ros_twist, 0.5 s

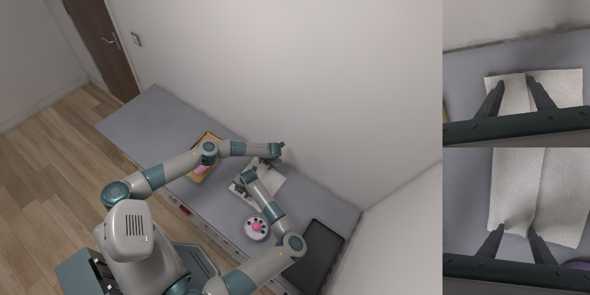R 586 50 35, 4 16 -99, 19 -97 -15, 57. L 819 87 36, 14 19 -97, 20 -97 -16, 57. Base. Camera 168 -297 1283, 35 44 -83, 76 -65 -1

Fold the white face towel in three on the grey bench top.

right_twist: {linear: {x: 0.003, y: -0.025, z: 0.003}, angular: {x: -0.16, y: -0.03, z: -0.01}}
right_gripper: {position: 0.070}
left_twist: {linear: {x: 0.002, y: -0.024, z: 0.004}, angular: {x: -0.16, y: -0.03, z: -0.03}}
left_gripper: {position: 0.070}
cmd_vel: {linear: {x: 0.000, y: 0.000}, angular: {z: 0.000}}
